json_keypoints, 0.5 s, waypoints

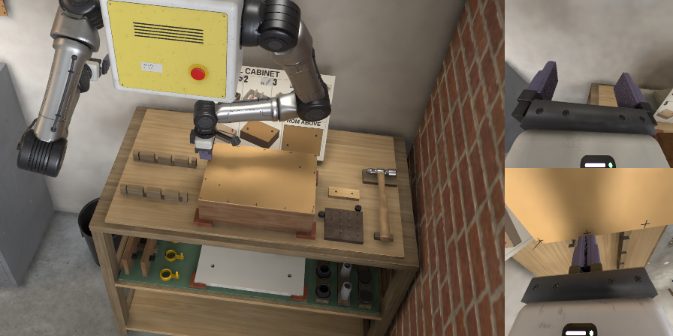R 127 -41 149, 0 0 -100, -100 0 0, 2. L 249 342 392, 97 5 -22, 3 -100 -8, 94. Base. Camera -1106 -267 1416, 69 4 -73, 11 -99 5
{"right": {"points": [126.6, -40.4, 269.3, 137.5, -40.7, 149.3, 115.6, -40.8, 149.3]}, "left": {"points": [131.6, 336.3, 417.9, 250.2, 285.1, 387.1, 247.0, 398.6, 396.5]}, "base": [0.0, 0.0, 0.000]}

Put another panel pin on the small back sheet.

{"right": {"points": [126.4, -39.5, 268.3, 142.3, -39.7, 148.2, 110.4, -39.9, 148.3]}, "left": {"points": [131.6, 336.6, 418.0, 250.2, 285.4, 387.1, 247.0, 398.9, 396.5]}, "base": [0.0, 0.1, 0.000]}
